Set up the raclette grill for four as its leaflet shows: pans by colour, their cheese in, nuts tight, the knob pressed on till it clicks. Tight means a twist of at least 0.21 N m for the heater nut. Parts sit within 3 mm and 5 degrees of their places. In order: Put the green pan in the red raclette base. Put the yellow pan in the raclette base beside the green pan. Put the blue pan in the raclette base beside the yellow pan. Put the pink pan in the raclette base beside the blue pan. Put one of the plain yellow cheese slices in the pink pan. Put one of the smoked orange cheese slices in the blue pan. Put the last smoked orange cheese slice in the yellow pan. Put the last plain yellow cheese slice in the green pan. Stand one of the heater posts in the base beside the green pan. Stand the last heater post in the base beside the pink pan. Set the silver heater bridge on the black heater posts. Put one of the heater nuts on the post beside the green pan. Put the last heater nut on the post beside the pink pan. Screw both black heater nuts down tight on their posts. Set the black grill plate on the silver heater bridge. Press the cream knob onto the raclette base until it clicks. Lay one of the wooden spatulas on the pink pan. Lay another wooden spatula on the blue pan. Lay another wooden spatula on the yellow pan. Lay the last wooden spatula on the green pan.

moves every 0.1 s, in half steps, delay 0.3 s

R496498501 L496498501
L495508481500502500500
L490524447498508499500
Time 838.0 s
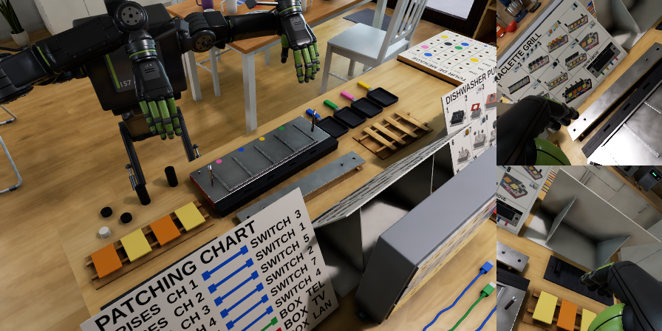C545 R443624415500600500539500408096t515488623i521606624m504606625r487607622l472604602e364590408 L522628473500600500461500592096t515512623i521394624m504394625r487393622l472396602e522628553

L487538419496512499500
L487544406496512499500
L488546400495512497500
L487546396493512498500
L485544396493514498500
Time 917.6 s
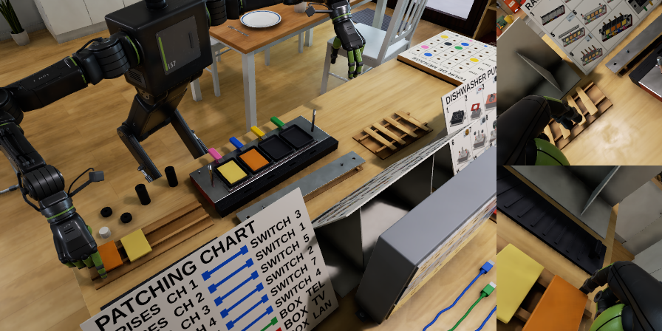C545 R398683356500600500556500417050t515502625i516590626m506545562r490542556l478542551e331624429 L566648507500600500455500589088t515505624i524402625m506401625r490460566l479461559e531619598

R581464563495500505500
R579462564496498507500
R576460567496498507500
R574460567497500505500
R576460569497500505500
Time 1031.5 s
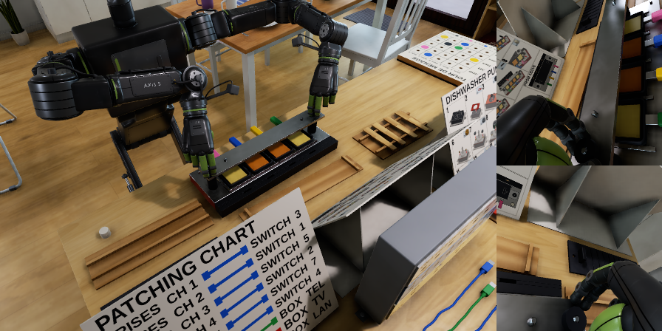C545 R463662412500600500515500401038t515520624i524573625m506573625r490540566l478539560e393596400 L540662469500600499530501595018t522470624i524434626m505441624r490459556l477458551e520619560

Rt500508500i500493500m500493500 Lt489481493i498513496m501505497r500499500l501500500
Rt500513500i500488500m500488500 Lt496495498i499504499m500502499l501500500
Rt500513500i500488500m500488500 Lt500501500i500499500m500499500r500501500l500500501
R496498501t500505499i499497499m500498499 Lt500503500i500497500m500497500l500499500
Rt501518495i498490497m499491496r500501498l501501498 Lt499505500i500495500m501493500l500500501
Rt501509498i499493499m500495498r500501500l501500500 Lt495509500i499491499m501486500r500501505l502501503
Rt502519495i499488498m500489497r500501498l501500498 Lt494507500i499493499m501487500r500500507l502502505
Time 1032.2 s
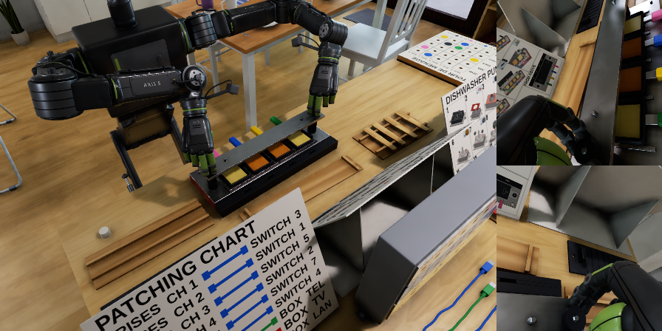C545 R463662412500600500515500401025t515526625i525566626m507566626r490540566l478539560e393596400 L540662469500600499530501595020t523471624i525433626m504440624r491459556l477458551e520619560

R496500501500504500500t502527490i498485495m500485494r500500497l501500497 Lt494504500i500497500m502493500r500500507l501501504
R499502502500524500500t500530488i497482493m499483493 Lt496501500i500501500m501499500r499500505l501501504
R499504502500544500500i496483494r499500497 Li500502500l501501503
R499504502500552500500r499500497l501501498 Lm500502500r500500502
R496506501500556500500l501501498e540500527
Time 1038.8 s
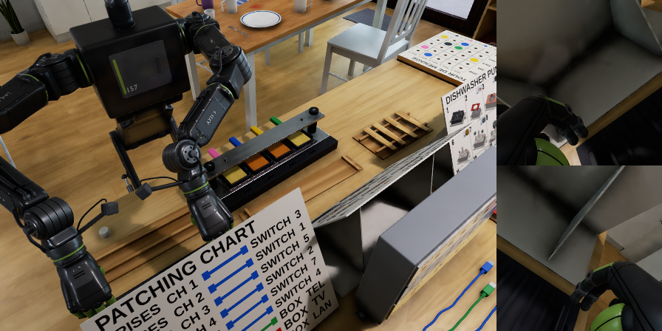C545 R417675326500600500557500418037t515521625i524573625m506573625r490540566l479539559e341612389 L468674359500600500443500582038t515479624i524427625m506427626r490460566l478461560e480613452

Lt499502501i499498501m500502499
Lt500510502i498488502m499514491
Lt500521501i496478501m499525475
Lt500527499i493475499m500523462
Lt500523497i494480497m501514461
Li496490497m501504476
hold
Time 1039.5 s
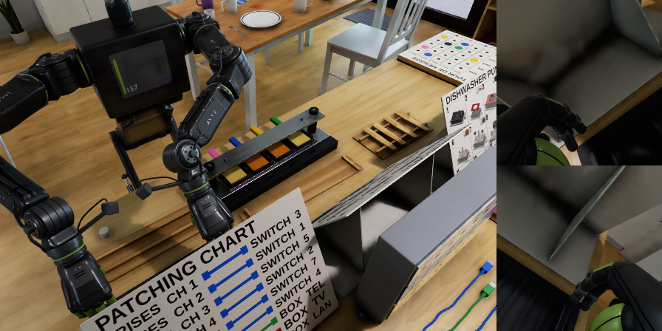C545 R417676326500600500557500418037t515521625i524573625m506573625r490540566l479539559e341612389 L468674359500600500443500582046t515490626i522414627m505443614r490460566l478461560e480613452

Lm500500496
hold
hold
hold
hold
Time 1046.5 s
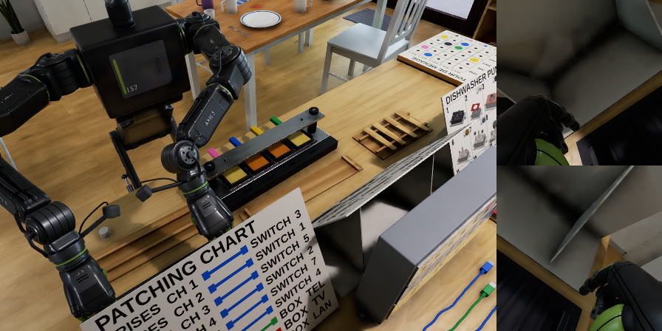C545 R419676324500600500560500420048t515504624i515591626m506543574r490540566l479539559e343613388 L468675360500600500440500580049t515497624i515410626m506456574r490460566l478461560e479613452

R502534499t500503500i500497500m500500499r500500501l500501500e512518497 L502538506t500496500i500503500e498542499
R502518501t500509499i500489499m500500498r500500499l500500499 L500518506t500490500i501510500m500501498r500500498l501500498e498526501
Rt500496500i500499499m500500501r500500501l500500501 Lt500497500i500504500m500501500r499500500l501500500e495510497
Ri500501500 Lt500502500i500498500m500500501r500500501
Rt500497500i500494500 L501496504t500497500i500505500r500500501
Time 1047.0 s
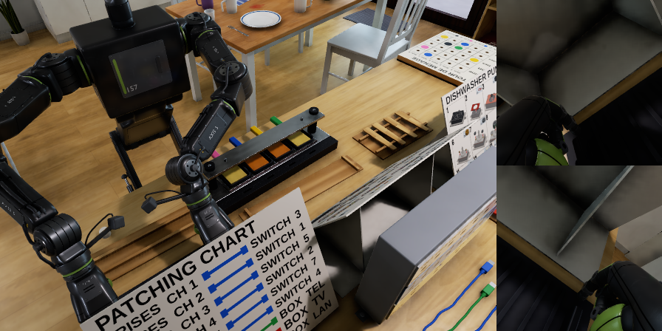C545 R419685324500600501560500420033t515515624i515582626m506544573r490540566l478540559e345616388 L468686360500600501440499580036t515488624i515418625m506456574r490460566l478461560e480624452

Rt500503500i500497500 L501500504t500489500i500509500
Rt500511499i501491499m500500499r500500498l501500499 Lt500492500i500508500
Rt500510500i500495500m500500501r499500500l501500500 L501498504t500497499i500504499m500500499r500500499
Rt500502500 Lt500493498i501510498m500500497r500500497l500500498
Rt500496500i499497500m500500501r500500501 Lt501484496i502517496
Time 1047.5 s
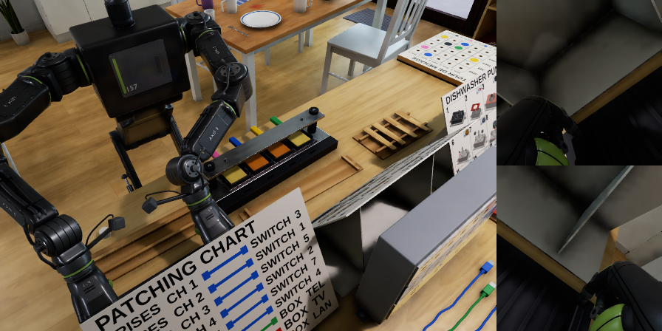C545 R419686323500600500560500420030t515514624i515576625m506543574r490540566l478539560e345617387 L468686361500600500440500580023t515479624i515426626m506456574r490460566l479461559e481625452

Rt500503500i500497500 Lt501484496i502518496m500500497r500500497l500500497
Rt500513498i501489498m500500497r500500497l500500498 Lt502480495i503521494m500500497r500500497
Rt501521496i502482495r500500497 Lm500500497r500500497l501499498
Rt502521495i503481494m500500497r500500497l501500497 Lm500500497r500500497l501499498
Rt502522495i503479494m500500497r500500497 Li502521495m500500497r500500497l500499498
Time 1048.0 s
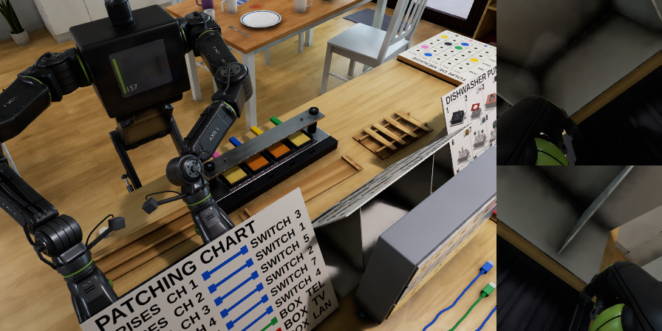C545 R419685323500600500560500420024t515519624i515571625m506543574r490540566l479539560e345617387 L468686361500600501440499580020t515477624i515428625m506456571r490460563l479460557e481625452

Rm500500497l501501498 Lt501480495m500500497l500500498
Rm500500497r500500497l500500498 Lm500500497r500499498l500500498
Rm500500497r500500497l500500498
Lm500499498r499499498l500499498
Rm500500497r500501497l500501498
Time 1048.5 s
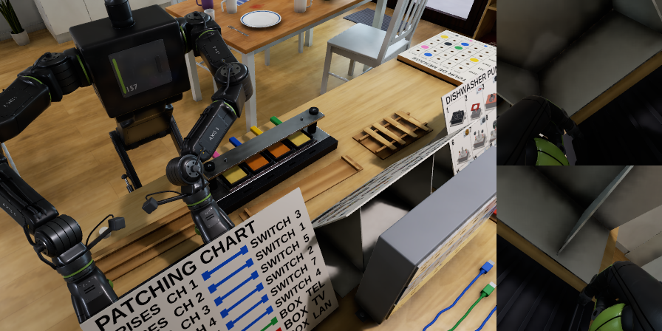C545 R419686323500600500560500420021t515521624i515570625m506543569r490540561l479540556e345617387 L468686361500600501439499580020t515477624i515428625m506456566r490460559l479460553e481625452

hold
Rm500500497l500501498 L502498506m500500499r500498499
L504498507
Rm500501498r500501499l500501498
hold
hold
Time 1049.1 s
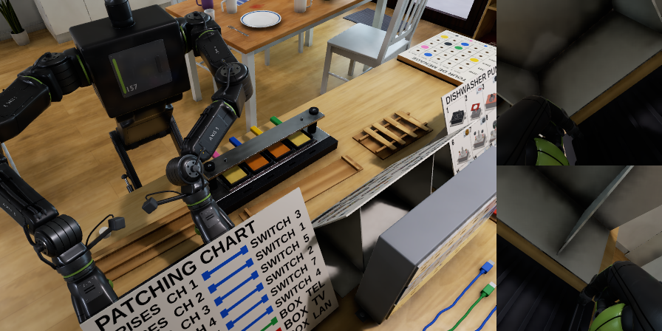C545 R419686323500600500560500420021t515521624i515570625m506543565r490541557l478541553e345617387 L468686361500600500440500580021t515477624i515428625m506455563r490459556l478459551e481625452

R502480506m500501500r499501499 L504482507e502508501
R506460513 L508464514e517506510
R520446536 L523452539
R535444563 L538448566
R543448577 L546448581
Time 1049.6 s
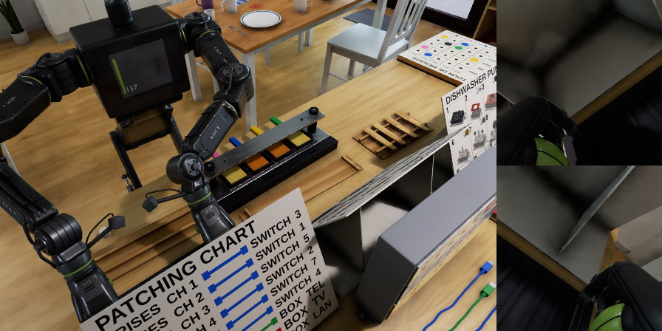C545 R419684324500600501560500420021t515521624i515570625m506545563r490542556l478542551e345616388 L468684361500600501440499580021t516478624i516428625m506455563r490457556l478459551e482626453

R546454579e511466503 L547452583500500500500
R545458577 L548456578
R545460575 L549458576
R543458577 L548458578e559476567
R544456581 L549456584e557470574
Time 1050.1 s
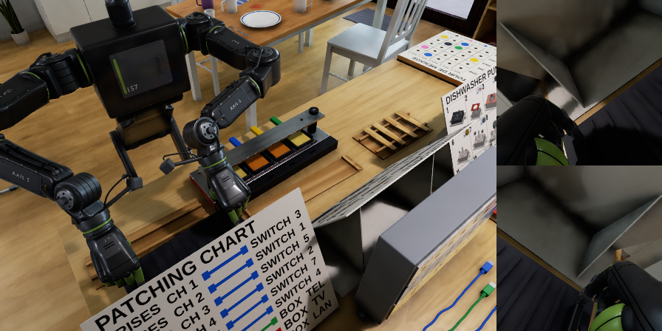C545 R430671341500600500560500420022t515521624i516570625m506545563r490542556l478542551e344609389 L478672379500600500440501580021t516478624i516429625m506455563r490457556l478459551e500621465

R549452584 L550454588
R551454582 L550456588
R552458579e550468508 L551456582
R552462577e554466510 L550456578
R549468582e557470512 L548462578
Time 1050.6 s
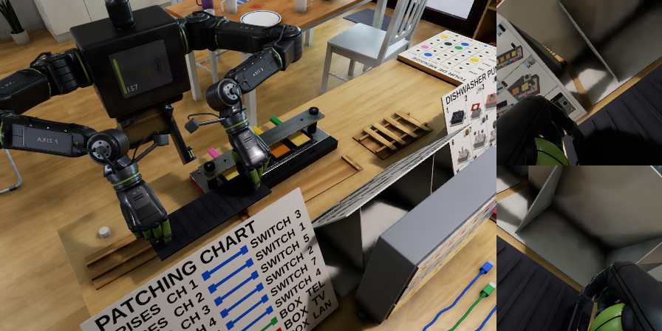C545 R442660362501600500560500420022t516521624i516570625m506545563r490542556l478542551e350601389 L491661400500600500440501580021t516478624i516429625m506455563r490457556l478459551e516614483

R548472589e559474513 L546470581
R548478589e562478515 L543476584
R548482587e564480516 L541482584
R548488587e567484519 L541490584
R550490588e573486524 L543494586
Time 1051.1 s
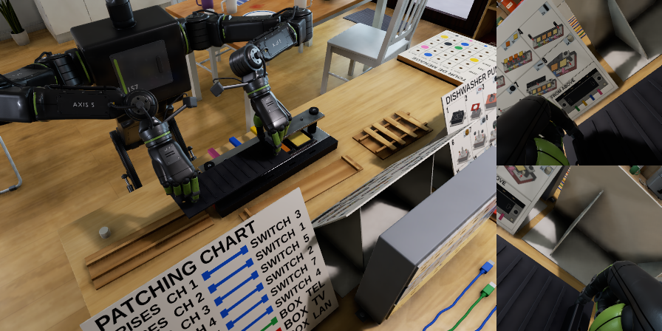C545 R456653384500600500560500420022t515521624i515570625m506545563r490542556l478542551e363593392 L504652421500600500439500580021t515478624i515428625m506455563r490457556l478459551e526612506

R551492590e574488530 L545496585
R548492589e573488534 L545494583
R546496587e572492537 L545494583
R542498582e568494538 L543494577
R529508556t504522495r500501500e551502528 L529506554
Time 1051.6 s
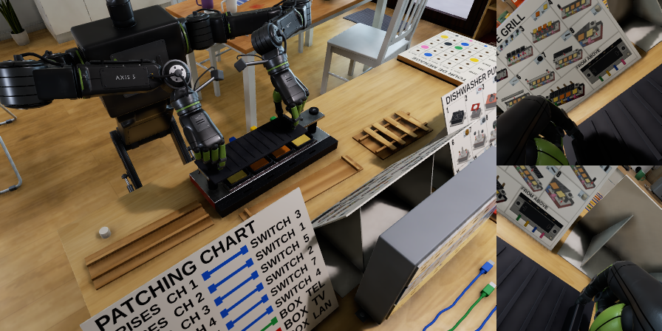C545 R470651407500600500560500420021t514521624i515570625m506545563r490542556l478542551e382588398 L518651445500600500439500579021t515478624i515428625m506455563r490457556l478459551e528614534

R514514527e528508513 L514514529
R502512508e513508503 L502512508
Re507502502 L498502499
hold
hold
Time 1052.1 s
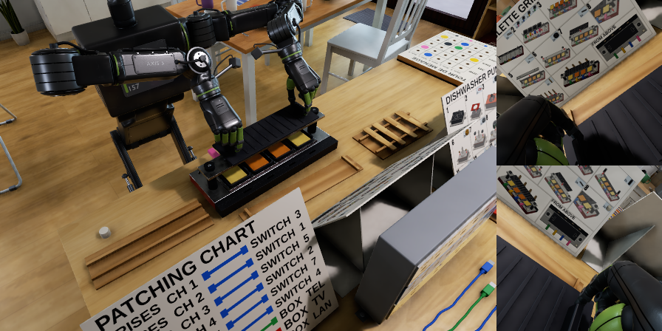C545 R478653422500600500560500420021t515521624i515570625m506545563r490543556l478542551e396587406 L526653460500600500440500580021t515478624i515428625m506455563r490457556l478459551e523618554

hold
hold
L496496499
R495494497 L493496496
hold
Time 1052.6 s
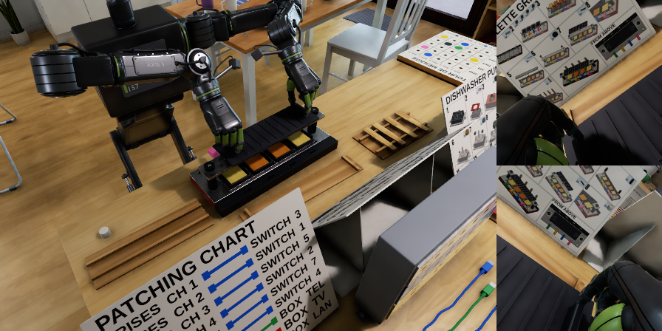C545 R478653422500600500560500420021t515521624i515570625m506545563r490543556l478542551e396587406 L527654460500600500440500580021t515478624i515428625m506455563r490457556l478459551e523618554

hold
hold
hold
R492506502 L496504499
R486516504 L494512500
R488516501 L494514500
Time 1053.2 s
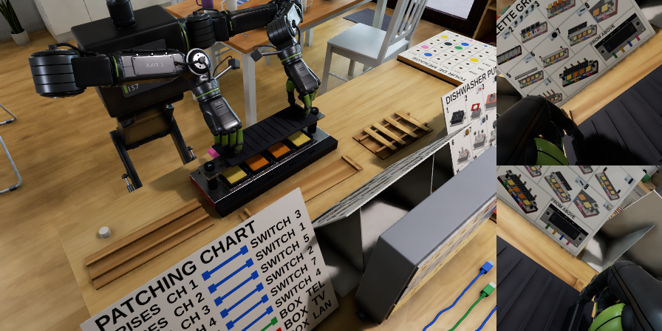C545 R478653421500600500560500420021t515521624i515570625m506545563r490543556l478542551e396587406 L526654459500600500440500580021t515478624i515428625m506455563r490457556l478459551e523618554

R494510502 L498510501
R498508499 L501508502
R498506501 L503508503
R500504500
hold
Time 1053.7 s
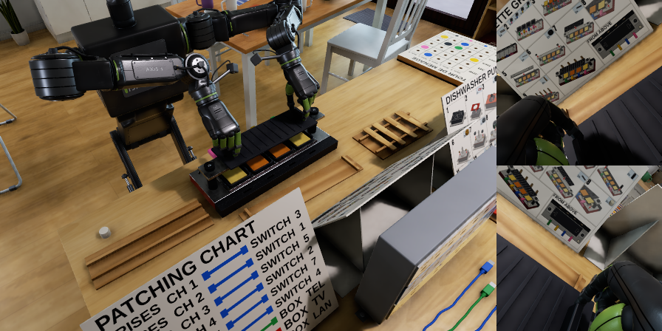C545 R476657422500600500560500420021t516521624i515570625m506545563r490543556l478542551e396589405 L526657459500600500440500580021t515478624i515429625m506455563r490457556l478459551e523619554

hold
hold
R499502502 L501504504
R499508502t502516496i502485496 L501510504t500484496i501515496
R499508502t501505499i501495499 L501508504t500495499i500505499
Rt500499500i500501500 Lt500501500i500499500
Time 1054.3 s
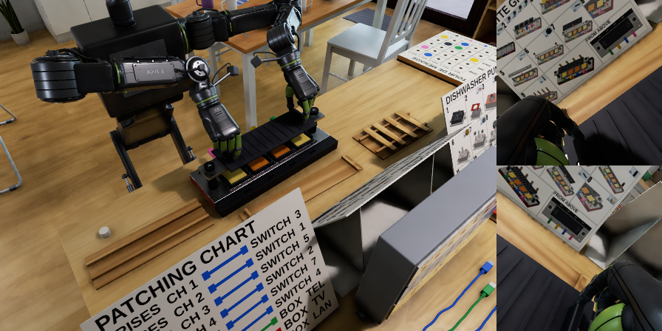C545 R476658421500600500560500420021t515521624i515570625m506545563r490543556l478542551e396590405 L526658459500600500440500580021t516478624i516429625m506455563r490457556l478459551e523619554

Rt500497500i500503500 Lt500503500i500497500
Rt500495500i500504500 Lt500505500i501495500
Rt500490500i500511500m500499505r500498503l500498504 Lt499510500i500490500m500501505r500500503l500501501
Rt500492500i500509500m500499506r500499503l500499503 Lt499508500m500502507r500501504l500502505
Rt500496500m500500506r500498507l501498505 Li499493500m500502508r500502507l500501504
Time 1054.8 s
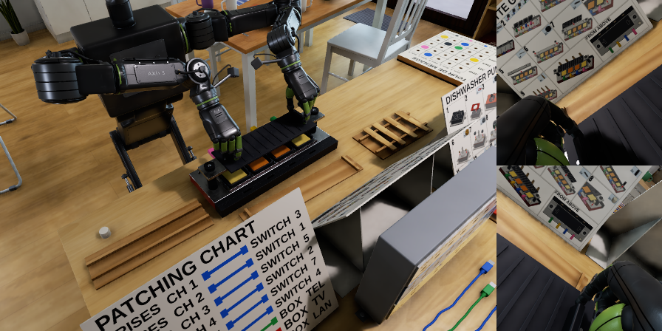C545 R477659422500600500560500420025t515519624i515573625m506545563r490543556l478542551e397590405 L526660459500600500440500580024t516480624i516427625m506455563r490457556l478459551e523619555

Ri500501500m500500506r500500504 Li499499500m500500506r500501504l500501503
Rm500499505r500500502l500500502 Lm500499504r500500503l501500502
Rm500499504r500500502l500500502 Lm500499503r500500502
R496494501 L498494501t500499500r500500502l500500502
R496490501r500500502 L496488501r500500502l500500502
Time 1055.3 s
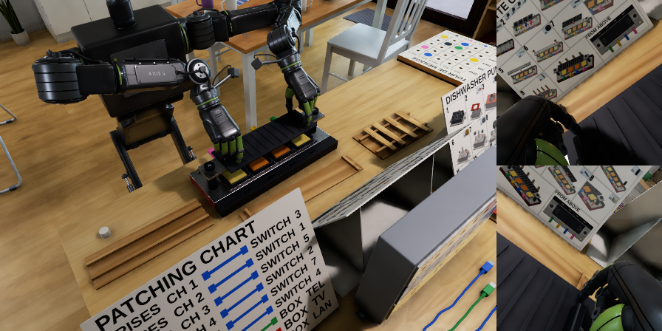C545 R477660422500600500560500420037t515511624i515583625m506544570r490541562l479539556e397590405 L526660459500600500440500580037t515489624i515416625m506458571r490459562l478460555e523619554

R497476503r500500502l501500502 L496470501r500500502
R496464501t500501500i500499500r500499502 L501456504
R482462494500506500500e485476504 L517456524500502500500r500501501l501500501
R465468485500512500500e475476498 L536466548500504500500
R439488473500520500500t500506500i500494500m500500499r500500499e459484486 L554478571500508500500
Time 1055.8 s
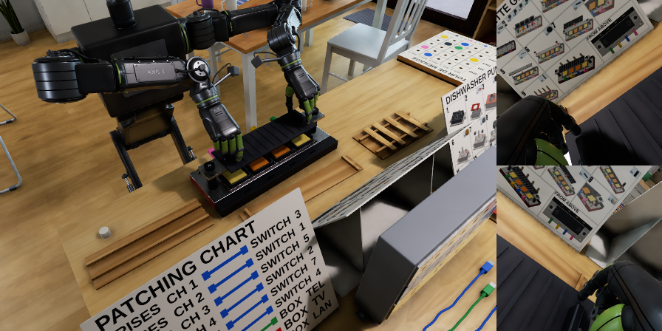C545 R477657422500600500560500420037t515511624i515582625m506543574r490541565l478539558e396589405 L526658459500600500440500580037t515489624i515417625m506457574r490459565l478460558e523619554

R417510462500528500500t500502500i500498500m500500501r500500501e448494477 L565488582500510500500
R407524454500532500500t500507500i500493500m500500499r500500499e445502473 L569494587500508500500
R410526456500532500500t500499500i500501500m500500501r500500501e446504475 L566494586500508500500
R408526456501532502500t500499500e444504478 L568492585499508498500
R408526458501530502500t500498500i500502500e443506480 L569492589501510498500
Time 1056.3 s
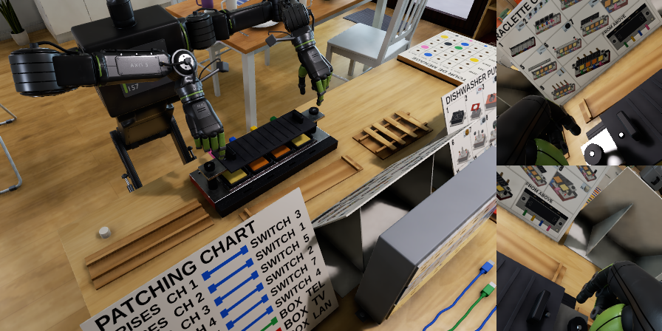C545 R465653416500600500548500412031t515515624i515578625m506543574r490540566l479539559e387585402 L538650473500600500444500583037t515488624i515417625m506457574r490460566l479461559e517621567

R408526458500530500500e441510481 L570492591502510499500
R408528458500532500500t500501500i500499500e442514482 L567492590500508500500
R412530457501532502500e442516484 L554492572500506500500
R413530455501532502500t500501500e443518488 L539494552502506499500
R413526453500530500500t500506500i500495500m500500499r500500499e440520491 L519496526
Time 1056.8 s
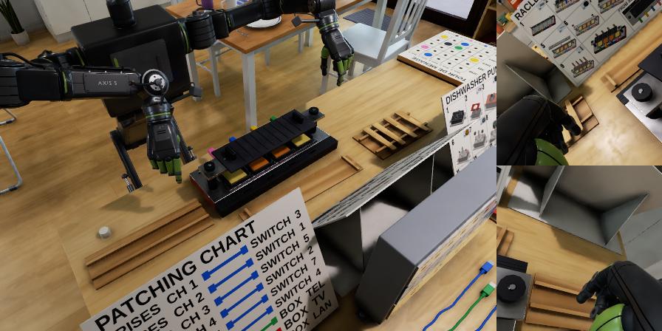C545 R441660404501600500521500402031t515515624i515578625m506543575r490540567l479539559e370587396 L557649497500600500451500587037t515488624i515417625m506457574r490460566l479461559e508624579

R413524455500530500500t500501500i500499500e434518493 L504498507
R412526457501532502500t500506499i500494499e439520496 L498498501499500498500
R414526459499532502500t500499500i500501500e439522498
R414528459498530501500t500499500i500501500e436524502
R414528459500530500500m500500501
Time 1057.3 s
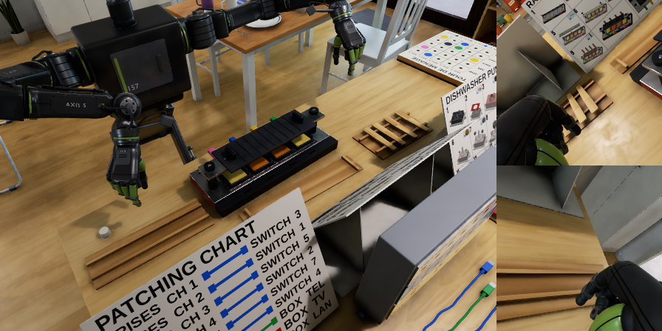C545 R418668392501600501491501400026t515518624i515575625m506543574r490540566l479539559e352592392 L566648509500600500454500589037t515488624i515417625m506457574r490460566l479461559e506624580

R430520469500524500500e441534505
R449514478500516500500e455536504
R472508489498508501500e473522501
hold
R498498501
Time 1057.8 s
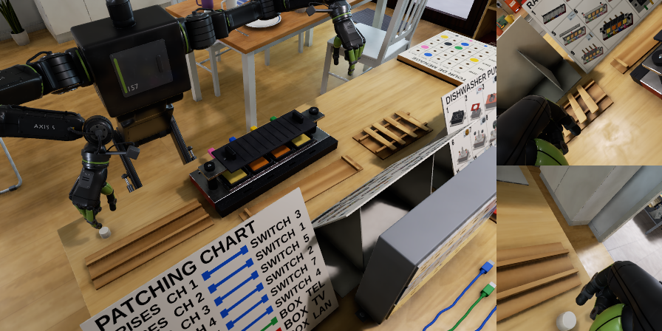C545 R396675382501600501465501406026t515518624i515576625m506543574r490540566l479539559e334599393 L566648509500600500454500589037t515488624i515417625m506457574r490460566l479461559e506625580

hold
hold
hold
R498500499
R497502497 L498498499
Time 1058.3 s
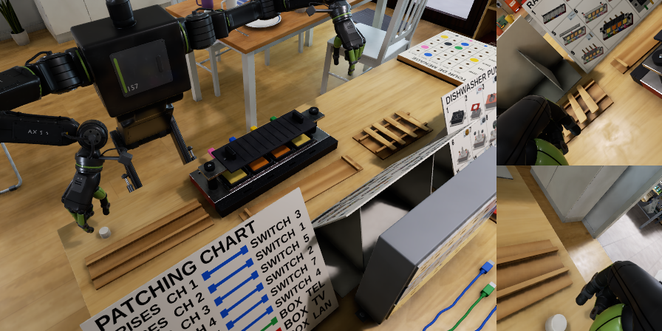C545 R393676380501600500462500408026t515518624i515576625m506543575r490540566l479539559e331602393 L567649509500600500454500589037t515488624i515417625m506457574r490460566l479461559e506624580

L498498499
hold
hold
R500526500
R501552498502500501500
R501552498e515534488
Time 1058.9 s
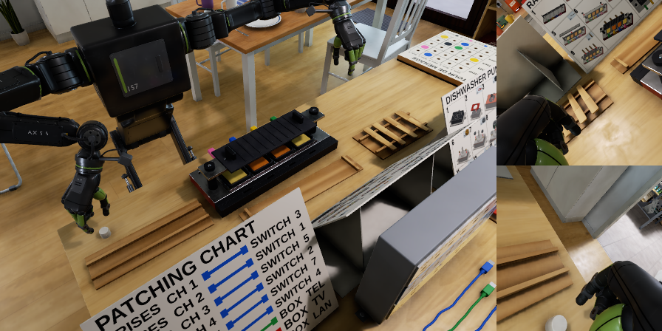C545 R393677380501600500462500408026t515518624i515576625m506543575r490540566l479539559e331602393 L566649509500600500454500589037t515488624i515417625m506457574r490460566l479461559e506624580

R499538498e506536492
R498518499e499522496
R496504501
hold
R498500501t500506500i500495500
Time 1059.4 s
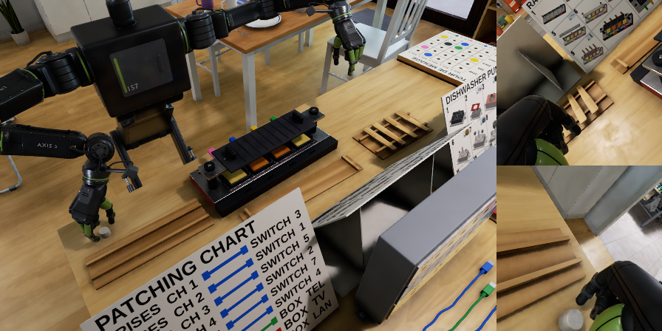C545 R393687379500600501462501408026t515518624i515576625m506543575r490540566l479539559e334609391 L566649508500600500454500589037t515488624i515417625m506457574r490460566l479461559e506624580

Rt500512500i500489500
R499498498t500512500i500489500
Rt500505500i500494500
R498498499t500504499i500495499m500500499
Rt501510497i502489497m500500497r500500497l500500498
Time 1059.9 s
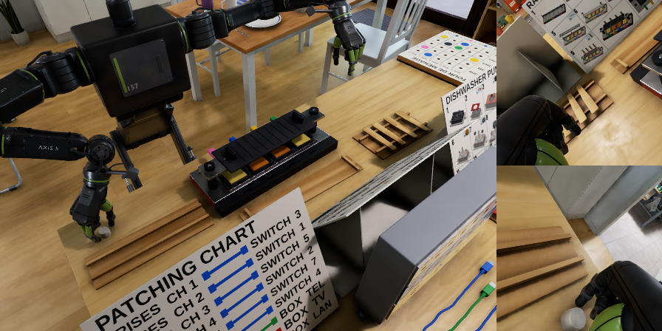C545 R393688380500600501462501408019t515523624i515571625m506543575r490540566l479539559e334610391 L566649509500600500454500589037t515488624i515417625m506457574r490460566l479461559e506624580

Rt501516495i502484495
Rm500500497r500500497l501500497
Rt501516496i502484495m500500497r500500497
Rm500500497l501501498
Rm500500497r500500497l500500498
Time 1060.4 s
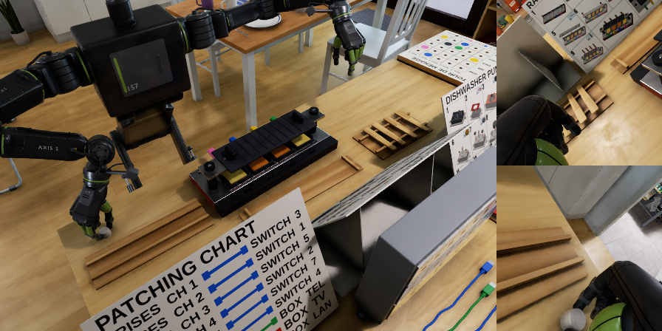C545 R393688379500600501462501408009t515530624i515565625m506543572r490540564l479539558e334610391 L566649509500600500454500589037t515488624i515417625m506457574r490460566l479461559e506624580

Rt501515495m500500497l500500498
Rm500500497r500501497l500500498
R498496501
R501484502m500500497r500501498l500501498
R506472507
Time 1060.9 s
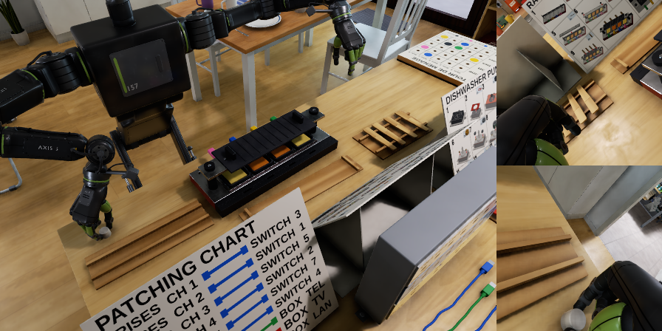C545 R393688379500600501462501408009t515530624i515565625m507544568r490540560l479540554e334610391 L566649509500600500454500589037t515488624i515417625m506457574r490460566l479461559e506624580

R532460529500498500500
R561456550500494500500m500501499r500501499l500501499
R570466554500492500500e582474489
R567480550500492500500e587480493
R567486550500494500500m500501499r499501499e588488495
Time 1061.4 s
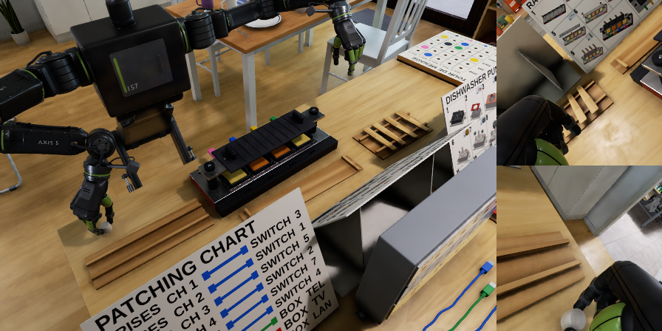C545 R396682382500600501462501407009t515530624i515565625m507544564r490541557l478541552e336607390 L566648508500600500454500589037t515488624i515417625m506457574r490460566l479461559e506624580

R570486552502494499500e591490501
R573486557502492499500e595488508
R579486562500492500500
R579488564500492500500e604486524
R581490563502490499500e603472537
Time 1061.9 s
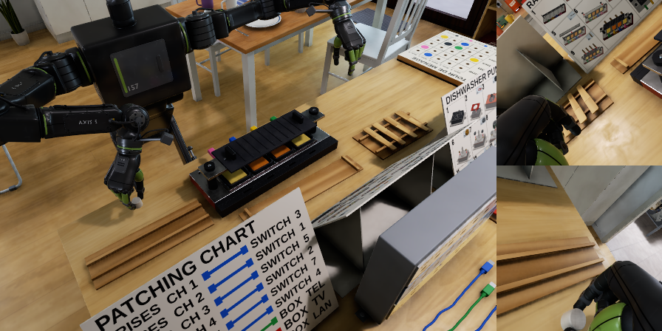C545 R416676396500600501468500405010t515530624i515565625m507545563r490542556l478542551e360603389 L566649508500600500454500589037t515488624i515417625m506457574r490460566l479461559e506624580

R576490560499492498500e593478539
R569490558499492498500e583494538
R569490556502492499500e574502538
R565492551502492499500
R543504536
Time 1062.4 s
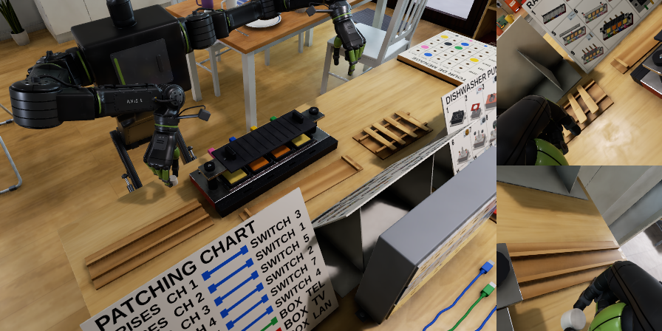C545 R438673413499600500476500403010t515530624i515565625m507545562r490542556l478542551e387598396 L567649509500600500454500589037t515488624i515417625m506457574r490460566l479461559e506624580

R517512518
R501510504499498498500
hold
R496500501
hold
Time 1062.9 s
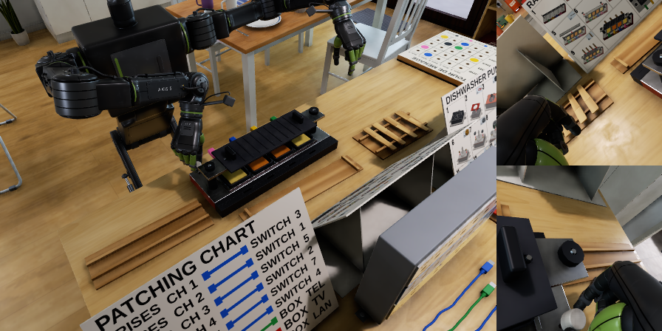C545 R452674424499600501481501402010t515530624i515565625m507545562r490542556l478542551e402600404 L567649509500600500454500589037t515488624i515417625m506457574r490460566l479461559e506625580

hold
R498506501
R496512501
R496512501
R498508501
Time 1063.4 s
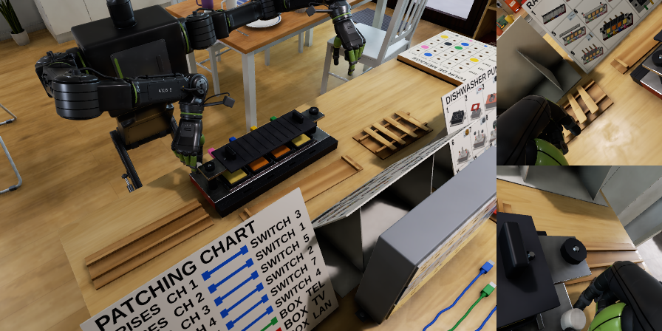C545 R452674425500600501481501402010t515530624i515565625m507545562r490542556l478542551e402600404 L566649508500600500454500589037t515488624i515417625m506457574r490460566l479461559e506625580

R498506501
R498506501
hold
hold
hold
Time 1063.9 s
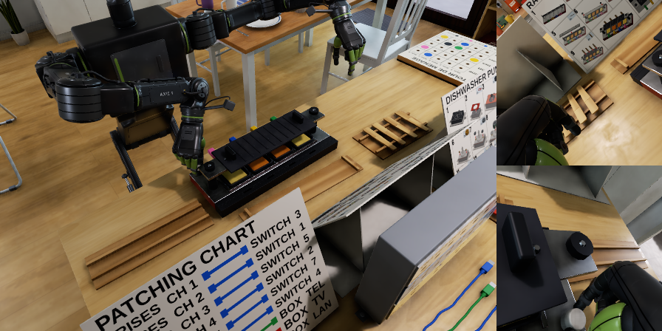C545 R452678425500600501481501402010t515530624i515565625m507545562r490542556l478542551e402602404 L566648508500600500454500589037t515488624i515417625m506457574r490460566l479461559e506625580

R498502499t500517495i503482494r500501500
R498506499i503481494
R498510499t501518494
R498514501
hold
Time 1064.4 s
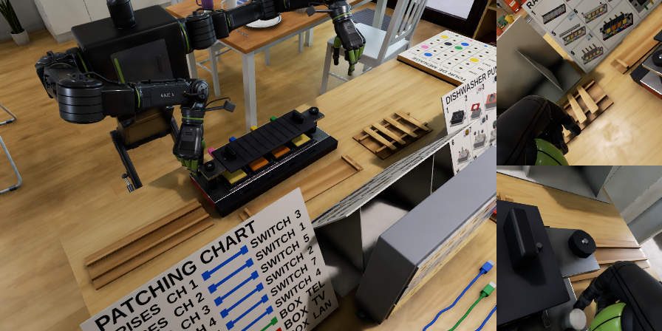C545 R452678425500600501482501402010t515530624i515564625m507545562r490543556l478542551e403603404 L566648509500600500454500589037t515488624i515417625m506457574r490460566l479461559e506625580

R498510501501500502500
R498510499
hold
hold
hold
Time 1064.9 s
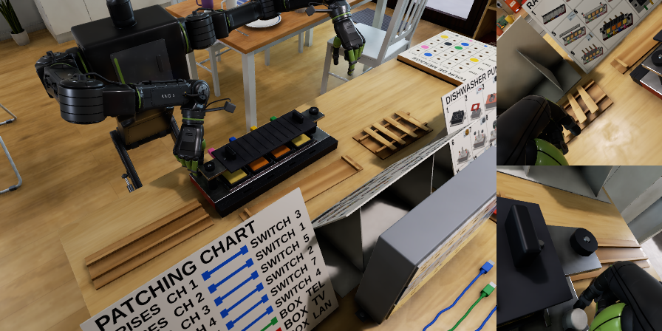C545 R452679425499600500481500402010t514530624i515565625m507545562r490543556l478542551e403603404 L566648509500600500454500589037t515488624i515417625m506457574r490460566l479461559e506625580

R496500499t502513497i502486496
R496492501t502510498i502489497
R498490501t501507499i501491498
R498488501t501506499i501493498
R498488501t501505499i501494499m500499501r500500501
Rt501504499i501496499m500499502r500499501l501499501
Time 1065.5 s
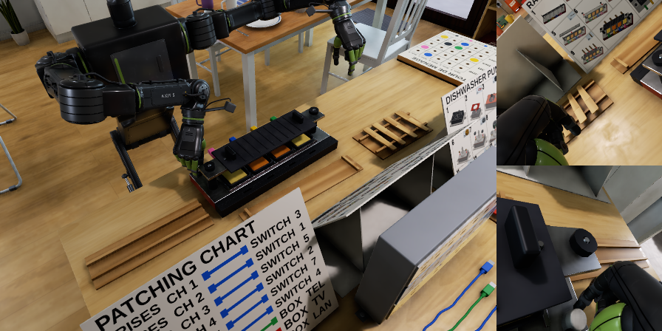C545 R452679425499600501481500402011t514529624i515565625m507545562r490543556l478542551e403603404 L566649508500600500454500589037t515488624i515417625m506457574r490460566l479461559e506625580

Rt501503499m500499503r500499502l501499502
Ri500497499m500500503r500499502l501499502
Rt500502499i500498499m500500502 L495496495500502500500
Rt500501500i500499500m500500499r500500499l500500499 L484498477500512500500
Rt500499500i500501500m500500498 L472500456500524500500
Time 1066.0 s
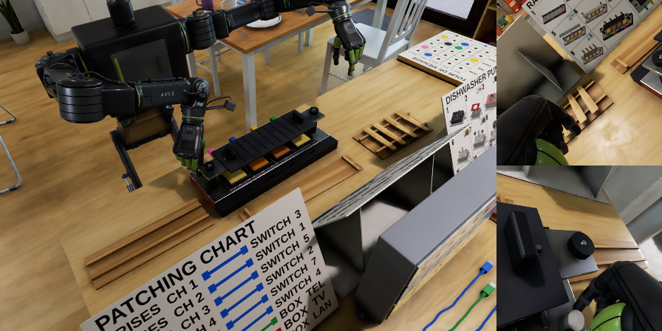C545 R452678425499600501481500402010t515529624i515565625m507544565r490542558l479541553e403602404 L566648508500600500454500589037t515488624i515417625m506457574r490460566l479461559e506625580

R498496499t500497500i500503500 L465504437500532500500
R498490499t500495500i500505500 L463506429500538500500
R498470499t500492500i500508500m500499504r500499503l500499503 L461508430500540500500
R495450497500498500500m500500506r500497504 L457510431500538500500
R480444487499488498500m500500506r500499506e464460489 L455512433500538500500
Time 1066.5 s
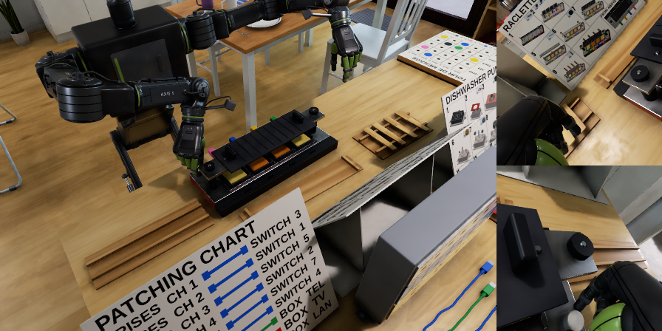C545 R452677424499600501481500402013t515527624i515567625m507544564r490542557l478540552e403602404 L561649498500600500472500596037t515488624i515417625m506457574r490460566l479461559e509623577

R459446471500478500500m499500506l501500502e436456476 L455512433500540500500
R442450453500468500500r500501503e408462465 L455508431500538500500
R431454444500464500500m500500503r500500502l500500502e384472460 L454504429500538500500
R428452438500462500500r500500502l500500502e368478465 L454500427498538501500
R432454439500462500500e363488474 L456502429498538501500
